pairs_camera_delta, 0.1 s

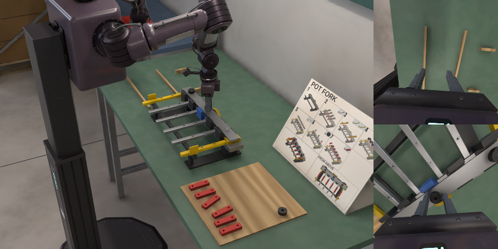R 88 -74 1884, 3 84 54, 14 -54 83, 35. L -205 -308 2184, 2 83 55, 91 -24 34, 54. Base. Camera 1084, -3 -84 -55

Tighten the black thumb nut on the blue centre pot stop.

R: position x=+0 y=+1 z=+0 | L: position x=+0 y=+0 z=+0 rotation rx=+0.1 ry=+0.0 rz=+0.0 | base forward=+0 left=+0 turn_left=+0.0
